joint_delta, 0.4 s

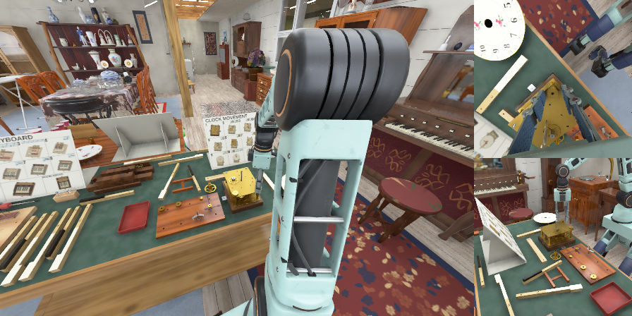R joints 24 12 1 112 0 56 -81, 416 -160 122, 0 1 -100, -85 52 1, 39. Torso joints 230. Base. Camera 2 103 603, 76 -30 -58, -37 -93 0

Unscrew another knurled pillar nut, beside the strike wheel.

R467501464499507503778500 B500500500
